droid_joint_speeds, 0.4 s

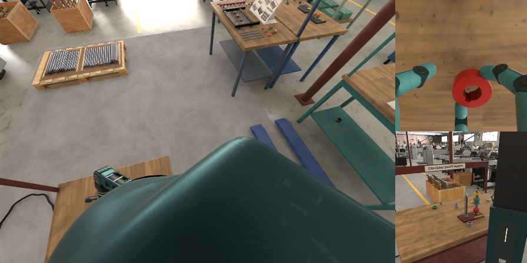R joints -14 23 53 41 -85 73, 448 168 46, 0 2 -100, 40 -92 -2, 64, tips 0 -46 153, 33 19 153, -32 19 153. Torso joints 842. Base. Camera 72 -51 919, 31 -38 -87, -78 -63 0

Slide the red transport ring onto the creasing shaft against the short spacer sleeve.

[-0.07, -0.15, 0.39, 0.07, -0.16, 0.14, 0.67, 0.000, 0.000, 0.000, 0.000, 0.000, 0.000, 0.000, 0.000, 0.000, 0.000, 0.000, 0.000, 0.000]
